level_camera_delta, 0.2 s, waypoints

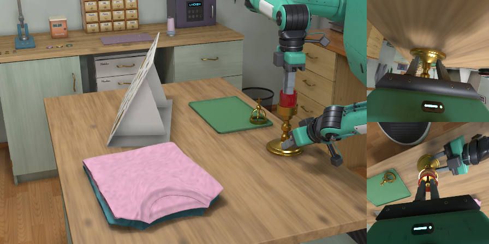R 291 462 1345, 0 100 0, 14 0 -99, 12. L 307 613 1312, -34 61 72, -91 0 -42, 45. Camera 646, -1 38 92, 100 2 0

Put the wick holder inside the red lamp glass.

R500501500500500500497 L500507499499500499499
